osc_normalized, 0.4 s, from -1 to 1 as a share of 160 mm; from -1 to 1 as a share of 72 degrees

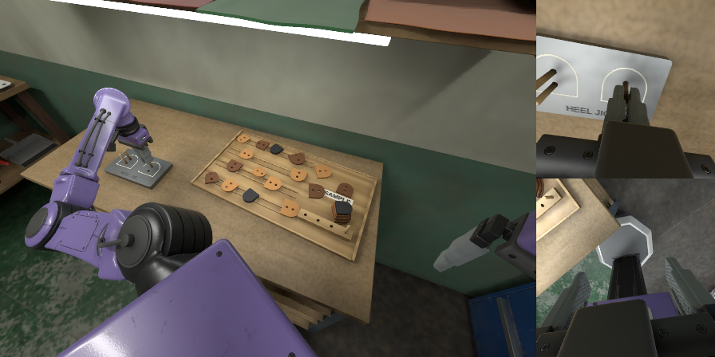R 326 -66 328, 0 0 -100, 0 -100 0, 94. L 117 730 60, 0 0 -100, 47 -88 0, 7. Base. Head 50 51. Camera 99 59 597, 41 48 -78, 77 -64 0

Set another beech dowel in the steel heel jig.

[0.000, 0.000, 0.000, 0.000, 0.000, 0.000, -1.00, 0.002, -0.002, -0.021, 0.000, 0.000, 0.000, 1.00, 0.000, 0.000, 0.000, 0.000, 0.000]
